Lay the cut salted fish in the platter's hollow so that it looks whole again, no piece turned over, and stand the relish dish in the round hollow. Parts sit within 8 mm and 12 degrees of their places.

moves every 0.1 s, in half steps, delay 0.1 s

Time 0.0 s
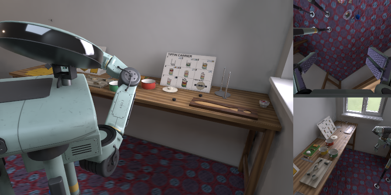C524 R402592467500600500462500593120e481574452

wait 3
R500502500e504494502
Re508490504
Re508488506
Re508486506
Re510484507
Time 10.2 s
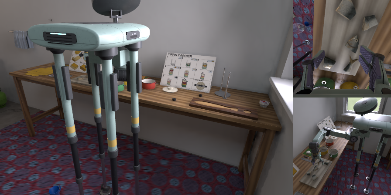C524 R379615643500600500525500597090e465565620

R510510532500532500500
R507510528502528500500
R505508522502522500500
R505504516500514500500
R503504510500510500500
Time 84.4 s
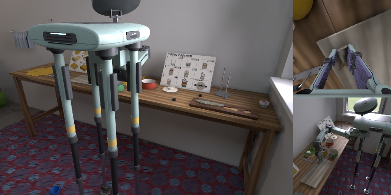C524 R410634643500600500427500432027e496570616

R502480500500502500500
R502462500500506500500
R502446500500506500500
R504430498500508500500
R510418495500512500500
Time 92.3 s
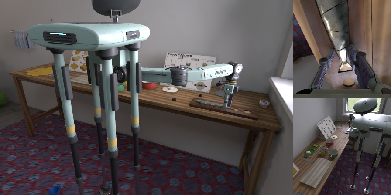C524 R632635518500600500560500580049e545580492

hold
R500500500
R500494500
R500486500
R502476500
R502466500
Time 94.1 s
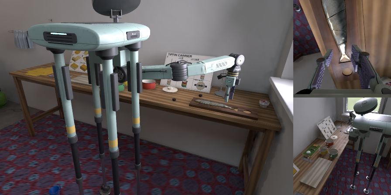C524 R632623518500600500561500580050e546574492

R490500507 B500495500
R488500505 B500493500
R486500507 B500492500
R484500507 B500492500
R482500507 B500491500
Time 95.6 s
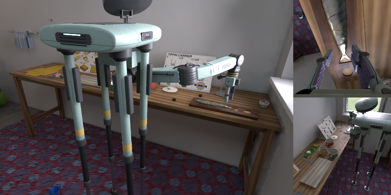C524 R631623519501600500560500580050e554573472

R473502513 B500483500
R471500514 B500484500
R469498514 B500484500
R469500514 B500484500
R471500514 B500483500
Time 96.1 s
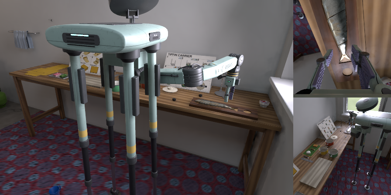C524 R631623519501600500560500580050e559572465

R469500516 B500482500
R469500516 B500483500
R469500514 B500483500
R469500514 B500483500
R471500514 B500484500
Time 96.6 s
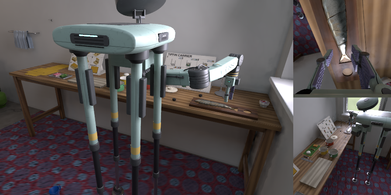C524 R631623519501600500561500580050e565572458

R471500514 B500484500
R471500514 B500484500
R473500513 B500484500
R473500513 B500484500
R473500513 B500485500
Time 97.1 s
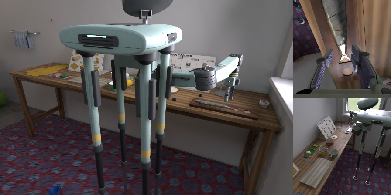C524 R632623519501600500561500580050e571571452

R475500511 B500486500
R475500511 B500487500
R477500511 B500487500
R479500511 B500487499
R478500509 B500488499
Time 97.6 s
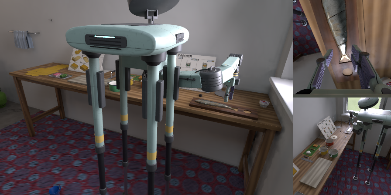C524 R632623519501600500560500580050e576571448

R480500509 B500489500
R482500509 B500490501
R484500507 B500491500
R484500507 B500492500
R486500507 B500493500
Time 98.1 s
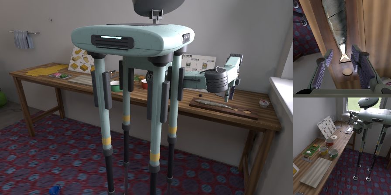C524 R632623518500600500561500580050e580570444

R488500505 B500494500
R490500505 B500495500
R492500504 B500495500
R494500504 B500496500
R496500502
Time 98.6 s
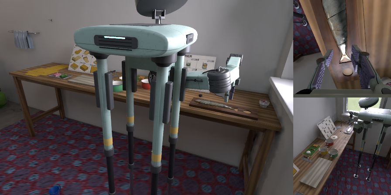C524 R632623518500600500561500580050e582570443

B500499500
hold
hold
hold
hold
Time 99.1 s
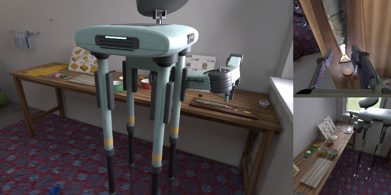C524 R632623518500600500561500580050e582570443

R508500502498500498532
R520500505498498496500
R534500508496496494500
R547500512493494490500
R565500517489492487500
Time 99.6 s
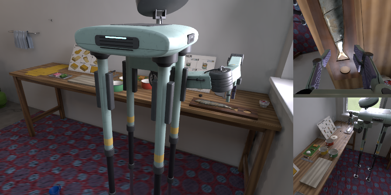C524 R637623520504600497559500581070e586569447

R579498520487490485500
R585498520489490483500
R591498521489488479500
R591500521489490479500
R593502525489490481500
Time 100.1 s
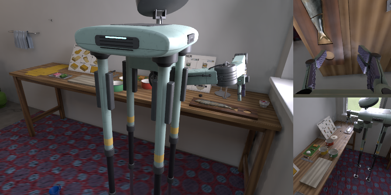C524 R660623526520597488551500586082e596567461

R589506525489490481500
R590508527491490480500
R587510526493490482500
R583514524493492484500
R569514522493494486500
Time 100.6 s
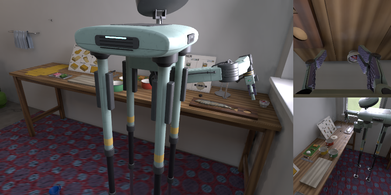C524 R684625533536592483543500590082e605569476

R553512519495494488500
R537508512
R522506507500498496500
R512504503
hold
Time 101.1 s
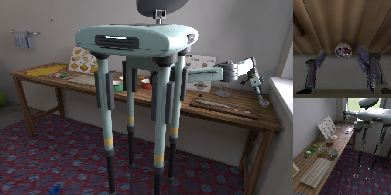C524 R695627537542589481540500592082e607571483

hold
hold
R504504498500500498494
R510510495
R518518493
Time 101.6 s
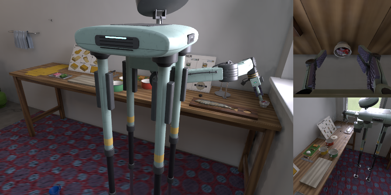C524 R696628537543588481540500592077e608572483

R522524491
R524526491
R523526489
R520520491
R514512495
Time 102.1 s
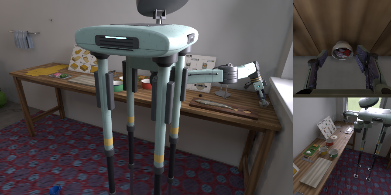C524 R702634534543588481540500592076e609576486

hold
hold
R500500500500500500477
hold
hold
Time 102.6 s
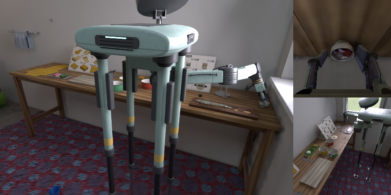C524 R703635534543588481540500592072e609576486

hold
hold
hold
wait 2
R498496500
R496492500
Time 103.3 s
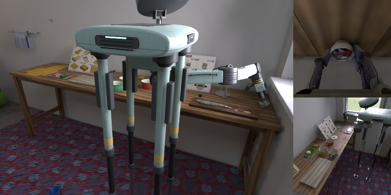C524 R703635534543588481540500592056e609576486

R492484502
R488476503
R482468501
R476466499
R467470490
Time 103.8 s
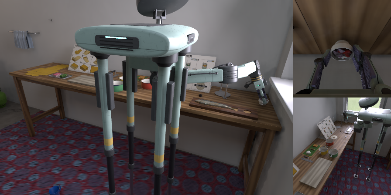C524 R700629534543588481540500592056e608572483

R459476478
R452486468
R450496463e475492445
R450498461e471498441
R450500461e469494446
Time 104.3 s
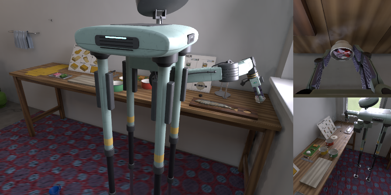C524 R688625527543588481540500592056e601568468

R450500461
R450498461
R450500461
R450500459
R452500460
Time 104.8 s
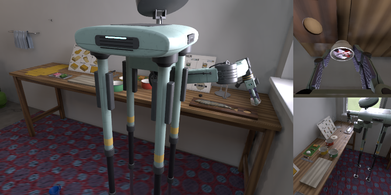C524 R674625516543588481540500592056e591565454

R454500462
R458504468
R465510474
R473514479
R479514483
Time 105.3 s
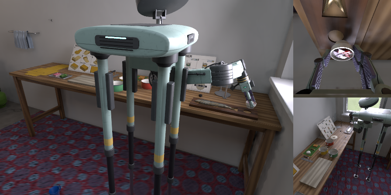C524 R663626507543588481540500592056e583564445

R485512489
R492508494
hold
hold
hold
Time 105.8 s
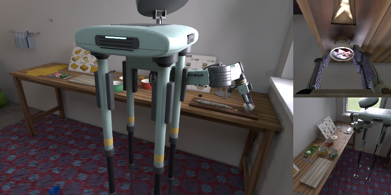C524 R660628505543588481540500592056e581565443

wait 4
R500502502
R500506502
R500510500
R500512500
R502514500
R502514500
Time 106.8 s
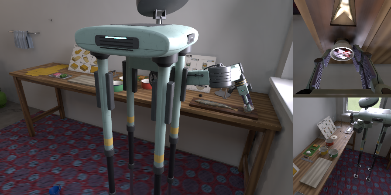C524 R660631505543588481540500592056e582566443

R500512500
R498508500
hold
hold
R500504500500500502528
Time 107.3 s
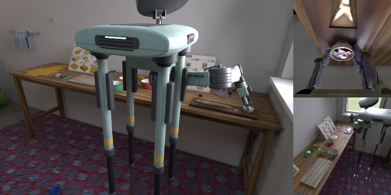C524 R660632505543588481540500592056e582567443

hold
hold
hold
hold
hold
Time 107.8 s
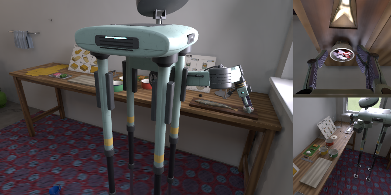C524 R660633505543589481540500592085e582567443

hold
hold
Re500516494
Re504538492
Re503546490
Re504540494
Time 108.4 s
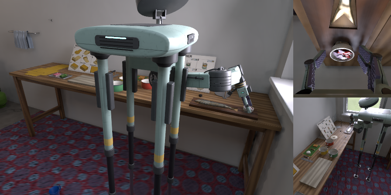C524 R660633505542589481540500592085e583573442

R498496500
R496488502
R490476505500500500500
R486466507e496490498
R480454509502500502500
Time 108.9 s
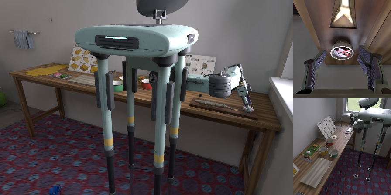C524 R659629505543589481540500592085e582574442

R477446511502500504535
R463440518502500508500
R445440527505502512500e502486506
R432454536507502518500e506496506
R422472542509502522500
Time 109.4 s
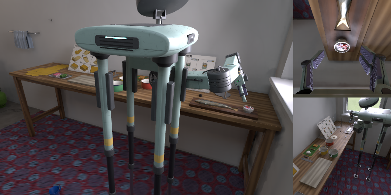C524 R648614510536592484541500591100e581569442

R416480546511502523500e500476508
R410482549511502523500e500478508
R410484547511504523500e505488510
R414486545511504525500e503482510
R422486542509502524500e494462508
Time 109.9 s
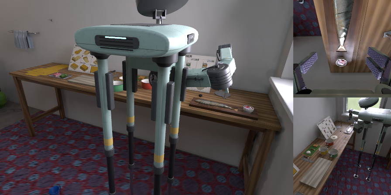C524 R624608522516598493543499590120e581564444

R434488537509502520500e494470506
R445492529509502516500
R459494524507500512500
R469494518505500510500
R479496511
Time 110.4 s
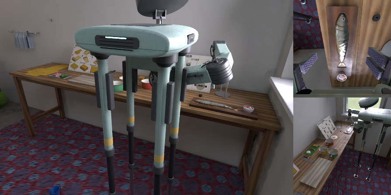C524 R609606530502600499543500590120e581560446

R490498507502502504500
R498500502
hold
hold
hold
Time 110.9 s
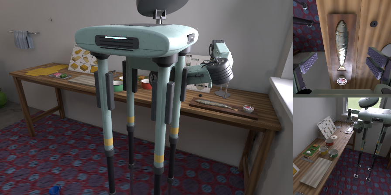C524 R607605531500600500544500590120e581560446

hold
hold
hold
hold
hold
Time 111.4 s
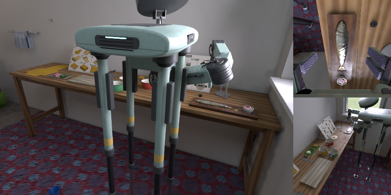C524 R607605531500600500544500590120e581560446

hold
hold
hold
hold
hold
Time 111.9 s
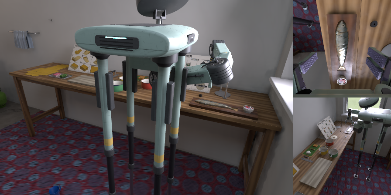C524 R607605531500600500544500590120e581560446

done
